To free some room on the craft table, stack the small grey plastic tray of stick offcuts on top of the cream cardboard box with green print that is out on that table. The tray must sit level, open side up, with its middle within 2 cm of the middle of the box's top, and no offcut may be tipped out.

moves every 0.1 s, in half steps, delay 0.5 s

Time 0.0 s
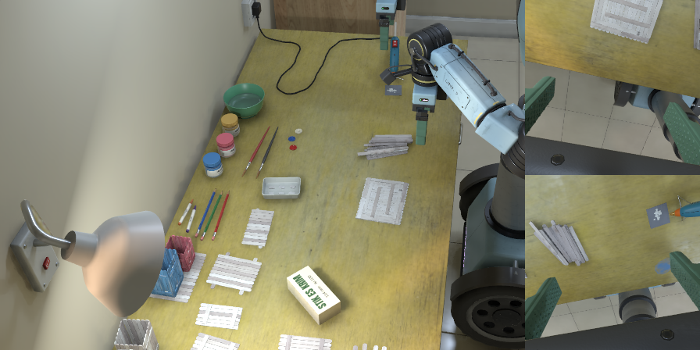C543 R559757653500600500526500596110e596718716 L566755557500600500526500596110e607725500

hold
L497502501
L495504502
L489508504501500503500
L484514506500498504500e497502501
L477518507500498504500e491510505
L469522510501498507500e487520509
L462528511501498507500
L457532515503496508496e482520514
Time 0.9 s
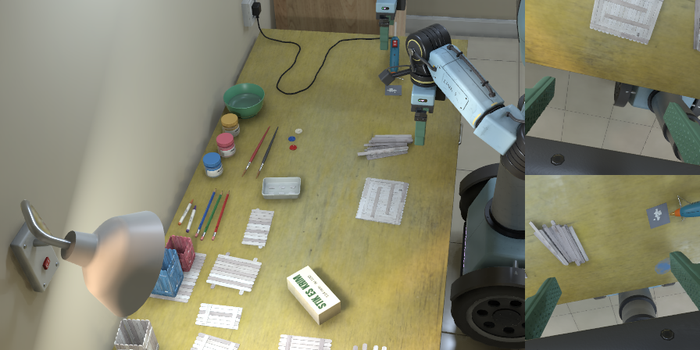C543 R559757653500600500526500596110e596718716 L565756557499600500526500596110e606726500

L452534517502496510500e483518512
L445534518501496512500e479524517
L442538519503496512500e479532521
L438542519502496514500
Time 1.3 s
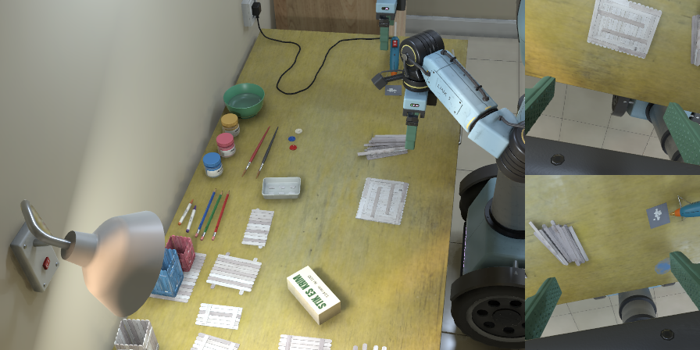C543 R559757653500600500526500596110e596718716 L558761559495600501525501597110e603730502

L437546521502496514500
L434546522502496514496
L435548520502494514500
L433546520504494515497
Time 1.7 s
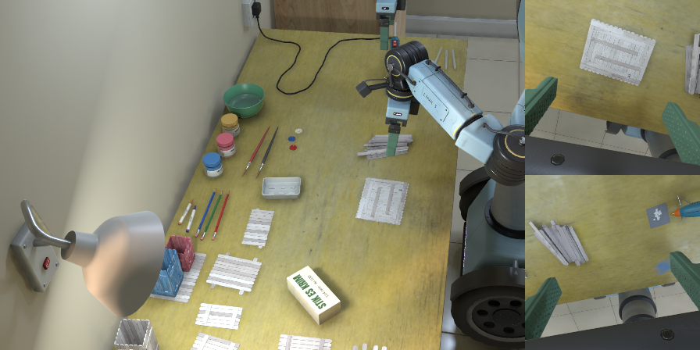C543 R559757653500600500526500596110e596718716 L546769563487599502521501598106e598736506

L433548521503496517500
L433548521501496516500
L434550522502494514500
L437548521502494514500
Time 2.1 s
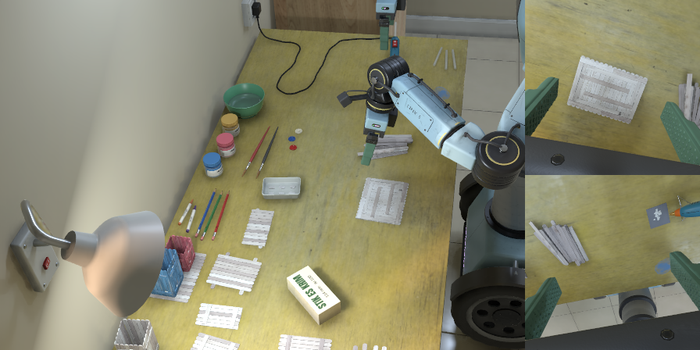C543 R559757653500600500526500596110e596718716 L532779568477597503518501598102e593744513

L441544518502496514500
L443538518503496512497
L448536517503496512500
L450534516503496512497
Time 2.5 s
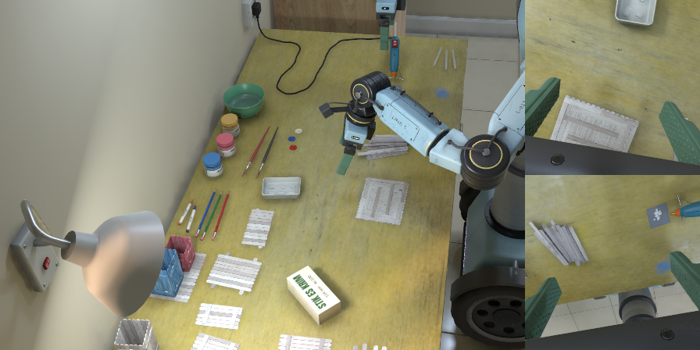C543 R559757653500600500526500596110e596718716 L517790572467594504514501599101e589752521

L456530513502496510500
L462526511503498508500
L468522512501498507500
L474518508499498506500
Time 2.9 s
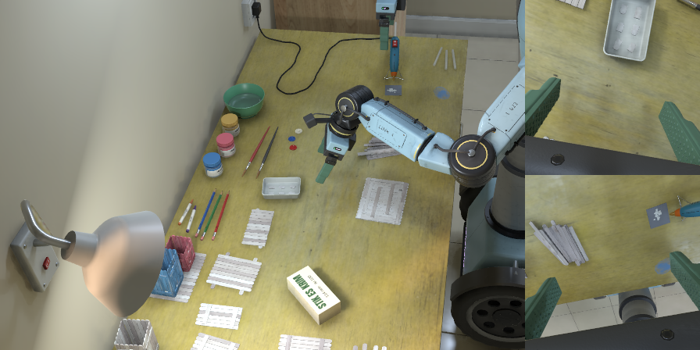C543 R559757653500600500526500596110e596718716 L503800577457590504511501599097e586757528

L481512507500498504500
L488506503
L493504501501500503500
L497502501
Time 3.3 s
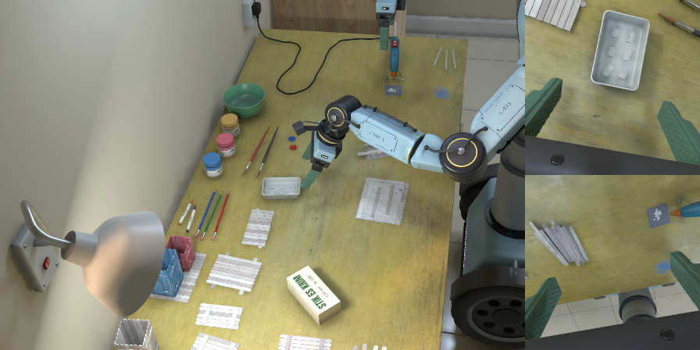C543 R559757653500600500526500596110e596718716 L495806579452588504509500600097e583760535

hold
hold
hold
L496502500
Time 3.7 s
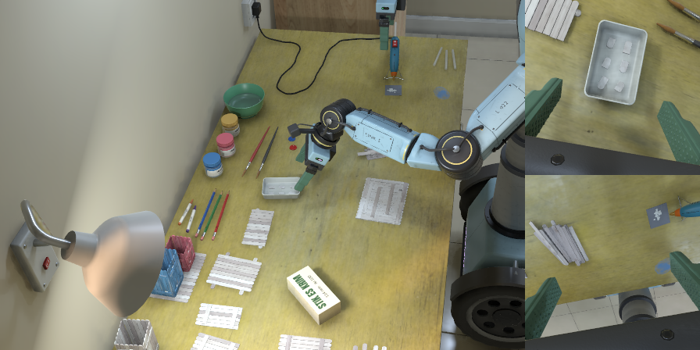C543 R559757653500600500526500596110e596718716 L493807580450587504508500600097e582761537

L491508500500500500497
L486514502
L479518501
L475524502
L473528501
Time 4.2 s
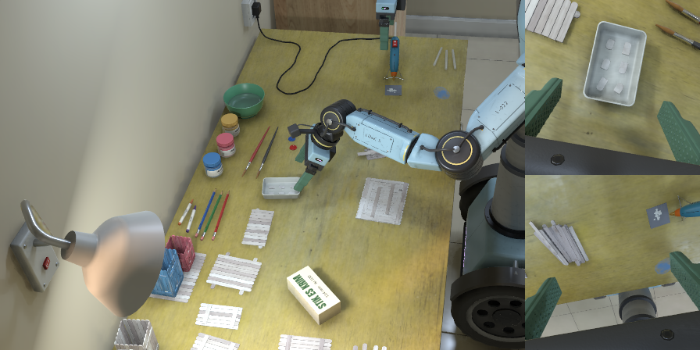C543 R559757653500600500526500596110e596718716 L492808580450587504508500600097e582761537

L473528501
L472526502500500500496
L474526503
L478520501
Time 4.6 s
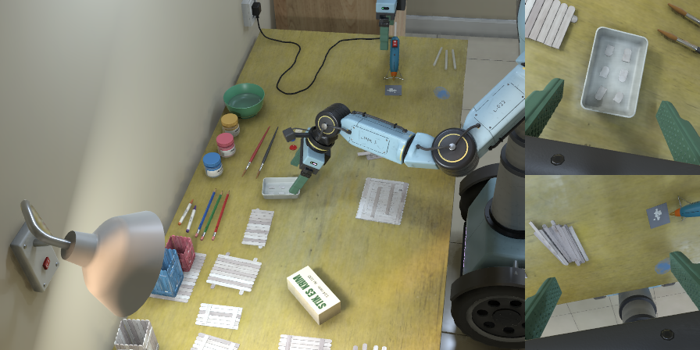C543 R559757653500600500526500596110e596718716 L488812580450587504508500600094e580762542

L485516499
L488508501
hold
L499502502
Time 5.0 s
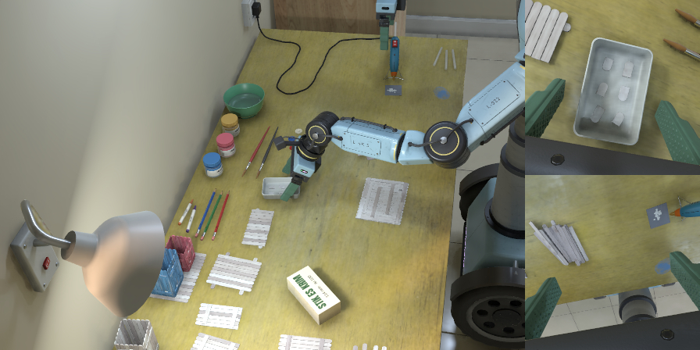C543 R559757653500600500526500596110e596718716 L482818581450587504508500600090e577762549

L500502500500498500496
hold
L500500500500500500500
hold
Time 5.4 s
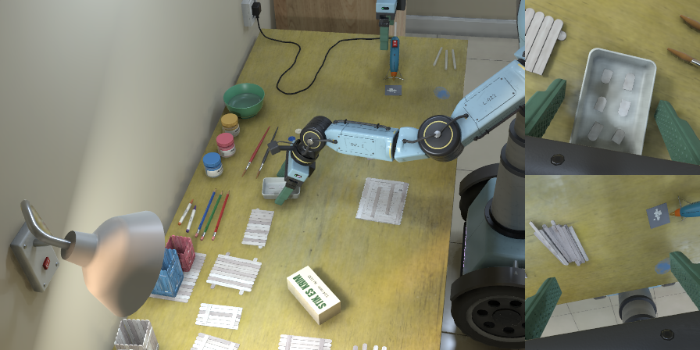C543 R559757653500600500526500596110e596718716 L479820581450587504508500600090e576761553

hold
L500500500500500500496
hold
L500500500500500500496
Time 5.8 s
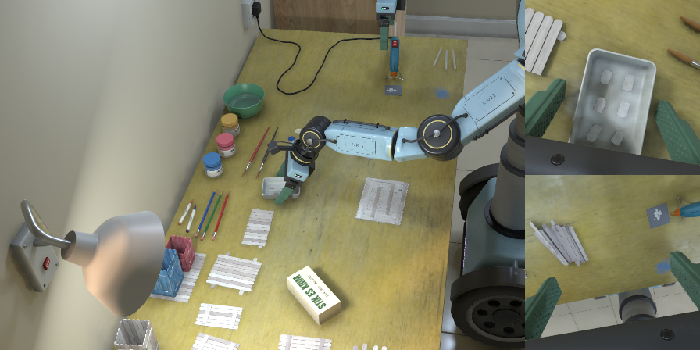C543 R559757653500600500526500596110e596718716 L479820581450587504508500600090e576761553

hold
L500500500500500500496
hold
L500500500500500500496
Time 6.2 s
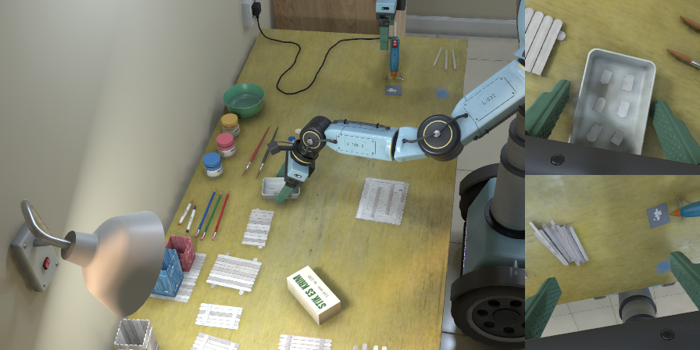C543 R559757653500600500526500596110e596718716 L479820581450587504508500600078e576761553

hold
L500500500500500500496
hold
L500500500500500500496
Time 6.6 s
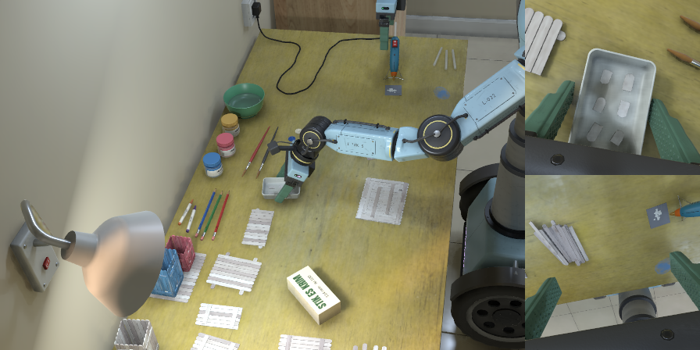C543 R559757653500600500526500596110e596718716 L479820581450587504508500600074e576761553

hold
hold
hold
L500500500500500500496
